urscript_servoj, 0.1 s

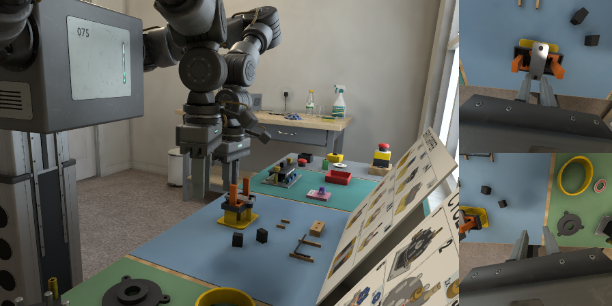R joints 110 19 -113 120 -67 8 2, 440 -139 160, 0 0 -100, 11 -99 0, 30. L joints 104 10 -121 118 -59 0 -2, 424 100 90, 0 0 -100, -27 -96 0, 18. Torso joints 736. Base. Camera 654 -676 361, -28 93 -23, 95 30 4
servoj([1.9120, 0.3367, -1.9650, 2.0990, -1.1733, 0.1437, 0.0431]) # right
rq_move(185) # right
servoj([1.8180, 0.1749, -2.1068, 2.0523, -1.0279, -0.0021, -0.0332]) # left
rq_move(212) # left
set_torso([0.736])
set_base([0.000, 0.000, 0.0000])

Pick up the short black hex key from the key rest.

servoj([1.9089, 0.3358, -1.9667, 2.0982, -1.1724, 0.1402, 0.0427]) # right
servoj([1.8995, 0.1919, -2.0725, 2.0751, -1.0415, 0.0809, -0.0297]) # left
set_torso([0.737])
set_base([0.000, 0.000, -0.0002])
